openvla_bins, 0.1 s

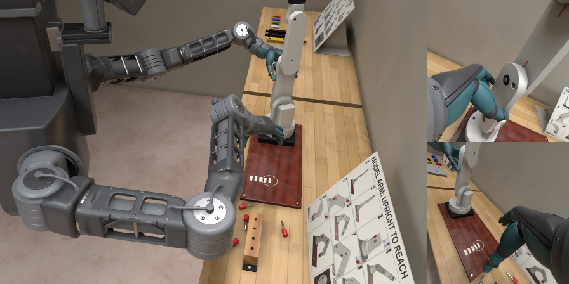R 135 2 1208, 4 63 77, 91 -35 23, 96, tips 15 -12 123, 21 106 124, 4 106 125, -13 107 122. L 252 -237 1447, 25 94 -24, -94 18 -28, 46, tips 15 -6 124, 15 -91 127, 6 -44 70, -10 -40 62. Base. Camera 978, 3 -78 -63

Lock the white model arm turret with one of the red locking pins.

128 128 128 128 128 128 255 128 128 128 128 128 128 128 128 128 128 128 128 128 128 128 128 128 128 84 128 128 128 128 128 128 128 128 127 128 128 127 128 128 128
